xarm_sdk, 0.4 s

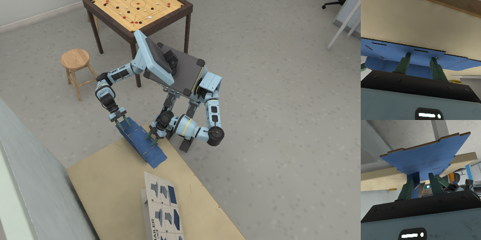R 530 -124 885, 26 76 -60, -95 32 0, 40. L 532 65 868, 59 -27 -77, 42 91 0, 50. Base. Camera 1119 544 2251, -50 -23 -83, -48 88 4
right.set_servo_cartesian([529.8, -123.9, 885.0, 180.0, 53.0, -108.7])
right.set_gripper_position(308)
left.set_servo_cartesian([532.1, 64.9, 868.3, 179.9, 40.1, 155.2])
left.set_gripper_position(384)
base.move(0.0, 0.0, 0.0)

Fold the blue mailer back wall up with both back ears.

right.set_servo_cartesian([523.1, -102.0, 885.2, 179.9, 53.1, -108.6])
right.set_gripper_position(307)
left.set_servo_cartesian([531.7, 65.0, 863.4, 179.7, 39.4, 155.2])
left.set_gripper_position(386)
base.move(0.0, 0.2, 0.0)
